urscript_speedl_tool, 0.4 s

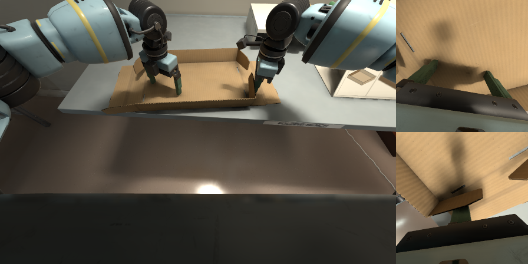R 201 356 381, 0 100 0, 26 0 96, 0. L -122 369 411, 0 100 1, 87 0 -50, 110. Base. Head 0 60. Camera 384, 0 87 50, 100 0 0

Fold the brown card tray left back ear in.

speedl(in_tool([0.121, -0.040, 0.000, 0.00, 0.00, 0.00]), a=5) # right
rq_move(254) # right
speedl(in_tool([0.000, 0.000, 0.000, 0.00, 0.00, 0.00]), a=5) # left
rq_move(0) # left
set_base([0.000, 0.000, 0.000])
set_head([0.00, 0.00])
